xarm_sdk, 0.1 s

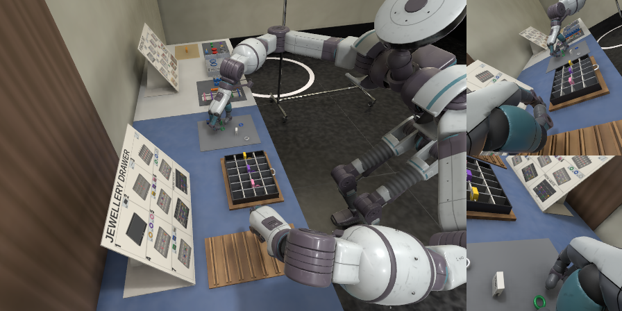R 773 -252 13, 0 0 -100, 84 54 0, 17, tips 24 32 133, 26 84 135, 8 54 92. L 815 373 92, 5 -20 -98, -25 95 -20, 0, tips 45 -96 117, 40 -136 150, 7 -50 80. Base. Camera 966 719 742, -17 -71 -68, -96 28 -5
right.set_servo_cartesian([773.4, -252.1, 13.4, -179.9, 0.2, 122.6])
right.set_gripper_position(120)
right.move_thumb(24.1, 31.8, 133.0)
right.move_index(25.6, 84.2, 134.9)
right.move_middle(8.0, 53.9, 92.4)
left.set_servo_cartesian([815.2, 373.0, 91.8, -168.3, -0.1, -165.2])
left.set_gripper_position(0)
left.move_thumb(44.6, -96.1, 116.6)
left.move_index(40.3, -136.5, 150.0)
left.move_middle(7.3, -49.7, 80.0)
base.move(0.0, 0.0, 0.0)

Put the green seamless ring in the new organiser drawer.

right.set_servo_cartesian([773.4, -252.1, 2.4, -179.9, 0.2, 122.6])
right.set_gripper_position(124)
right.move_thumb(23.9, 31.7, 133.0)
right.move_index(25.3, 84.6, 134.7)
right.move_middle(8.0, 53.9, 92.6)
left.set_servo_cartesian([815.3, 372.9, 91.9, -168.3, -0.1, -165.2])
left.move_thumb(44.6, -96.0, 116.6)
left.move_index(39.8, -135.6, 150.1)
left.move_middle(7.2, -49.7, 80.6)
